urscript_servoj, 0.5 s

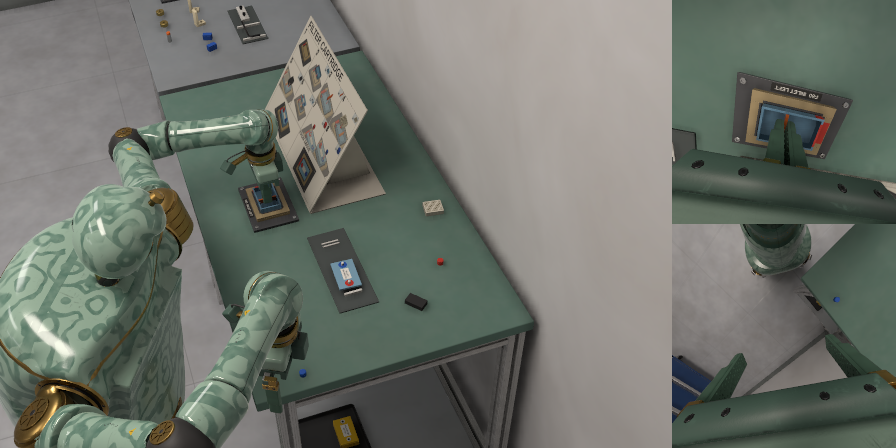R joints 132 21 -95 107 -95 106 -129, 410 -40 207, 0 0 -100, 0 100 0, 110. L joints 117 131 -99 121 124 -120 61, 195 574 36, 0 0 -100, -51 86 0, 3. Torso joints 245. Base. Camera 739 -895 1461, -18 69 -70, 98 21 -5
servoj([2.3091, 0.3593, -1.6612, 1.8649, -1.6536, 1.8520, -2.2568]) # right
rq_move(0) # right
servoj([2.0362, 2.2880, -1.7212, 2.1113, 2.1572, -2.0927, 1.0703]) # left
rq_move(248) # left
set_torso([0.245])
set_base([0.000, 0.000, 0.0000])

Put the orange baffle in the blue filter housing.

servoj([2.0283, 2.2850, -1.7196, 2.1103, 2.1542, -2.0843, 1.0675]) # left
rq_move(223) # left
set_base([0.000, 0.000, 0.0003])
